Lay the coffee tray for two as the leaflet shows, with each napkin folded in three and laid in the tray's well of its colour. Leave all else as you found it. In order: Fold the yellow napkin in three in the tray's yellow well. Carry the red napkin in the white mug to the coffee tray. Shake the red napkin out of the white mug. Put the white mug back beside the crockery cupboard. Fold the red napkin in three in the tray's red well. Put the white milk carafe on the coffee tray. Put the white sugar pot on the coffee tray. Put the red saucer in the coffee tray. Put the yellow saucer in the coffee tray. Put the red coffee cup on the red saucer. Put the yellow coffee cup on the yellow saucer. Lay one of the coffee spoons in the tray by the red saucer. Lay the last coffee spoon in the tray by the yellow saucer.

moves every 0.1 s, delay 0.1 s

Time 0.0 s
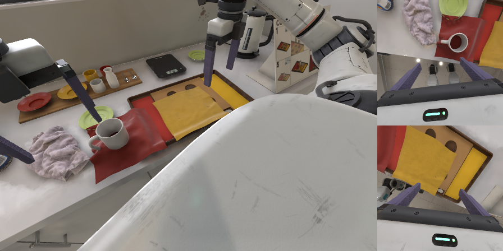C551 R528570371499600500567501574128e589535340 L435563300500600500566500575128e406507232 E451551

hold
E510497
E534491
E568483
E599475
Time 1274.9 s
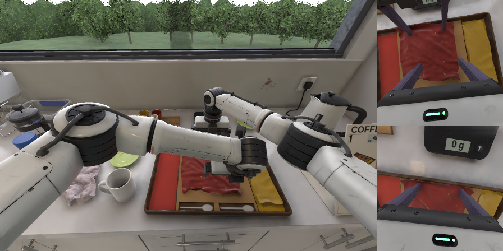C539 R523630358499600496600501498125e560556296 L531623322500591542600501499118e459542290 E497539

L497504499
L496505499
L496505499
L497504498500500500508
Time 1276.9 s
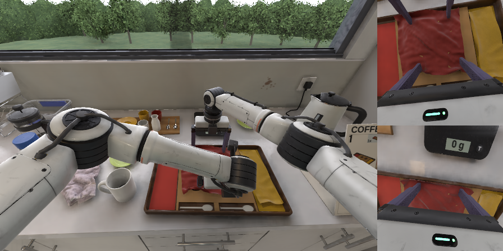C539 R523630358499600496600501498125e560556296 L527630316501591542600500499126e455545290 E497539

L500500494
L501500495
L501500495
L500500495
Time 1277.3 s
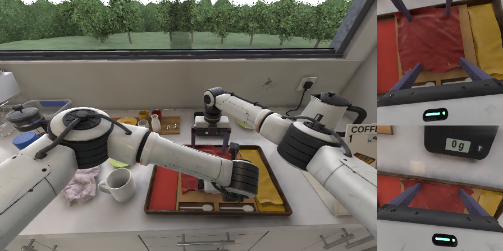C539 R523630358499600496600501498125e560556296 L527629313501591542600500499126e455544290 E497539

L500501494
L500501494
L500501494
L500501495
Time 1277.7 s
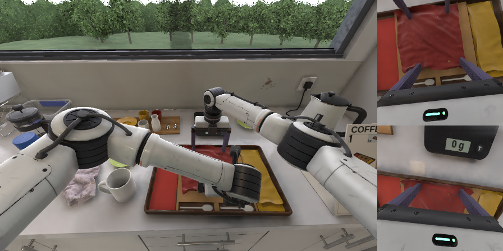C539 R523630358499600496600501498125e560556296 L527630311501591542600500499126e456544290 E497539

L500501495
L500501495
L501501495
L501501494
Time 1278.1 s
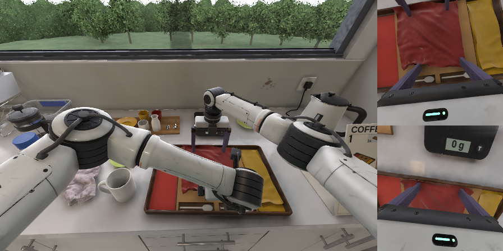C539 R523630358499600496600501498125e560556296 L527630308501591542600500499126e456544290 E497539

L500501494
L500501494
L500501495
L500501495
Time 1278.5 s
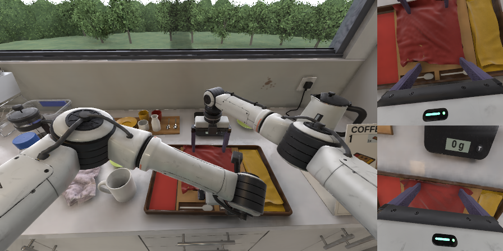C539 R523630358499600496600501498125e560556296 L527630306501591542600500499126e457545290 E497539

L500501494
L500500494
L500500495
L501500497
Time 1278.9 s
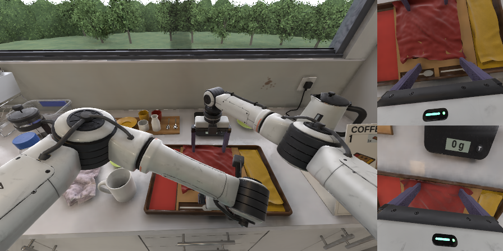C539 R523630358499600496600501498125e560556296 L527630303501591542600500499126e457545290 E497539

hold
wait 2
L499499501
L497496502
L495493504500500501500
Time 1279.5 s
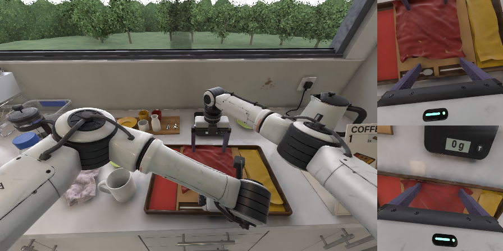C539 R523630358499600496600501498125e560556296 L527629303501591542600500499126e457544290 E497539

L492492507
L487494511
L483497515
L481499517
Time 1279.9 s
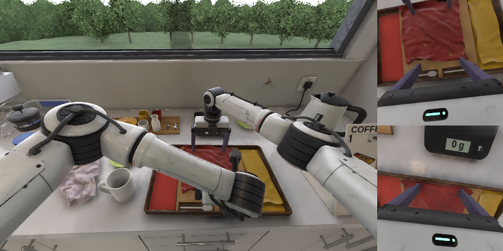C539 R523630358499600497600501498125e560556296 L523626306500591542600501499126e451541291 E497539

L480500518
L483502516e480502501
L487505513
L492507508
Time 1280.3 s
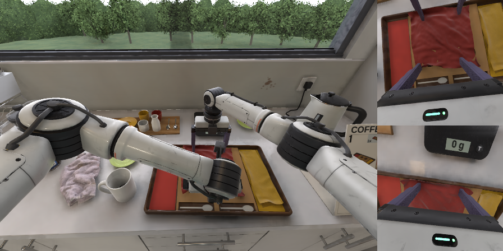C539 R523630358499600496600501498125e560556296 L515626313500591542600501499126e443542292 E497539

L495508505
R501506499 L498507503
L500505502
R501505499
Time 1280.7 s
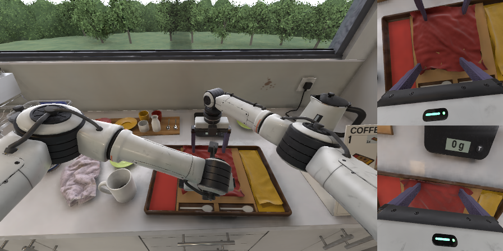C539 R523631358499600497600501498125e560557296 L513630315500591542600501499126e442544292 E497539

L500501501
hold
hold
R501504499
hold
R501503499
R501502499 L500502501
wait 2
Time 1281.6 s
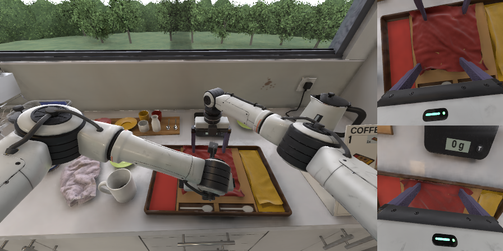C539 R523631358499600496600501498125e560557296 L513630315500591542600500499126e442544292 E497539

R500502499 L499501499
R500502497 L499502497
R501502495 L500502496
R501502494 L500503495
R500502494 L500503495
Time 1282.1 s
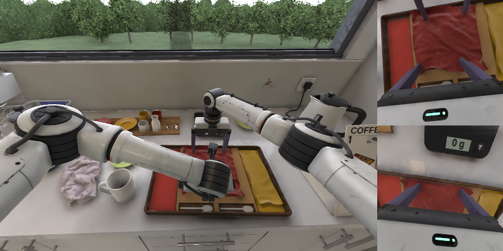C539 R523631357499600496600501498125e563557295 L513630314500590543600500499126e442544292 E497539

R500502495 L500503495
R500502495 L500504495
R501502495 L500504494
R501502495 L500504493
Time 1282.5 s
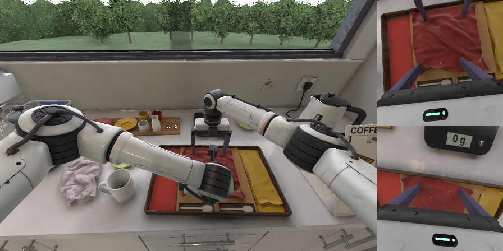C539 R523631355499600496600501498125e565558295 L513630313500590543600500499126e442544292 E497539

R501502495 L499504494
R500502494 L499504494
R500502494 L499505494
R501502496 L500505495
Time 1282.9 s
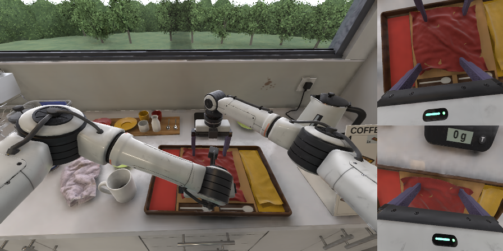C539 R523631353499600497600501498125e568559295 L513630311500590543600500499126e443544292 E497539

L500505496
hold
hold
R501499499 L500502497
R501496499 L500499497
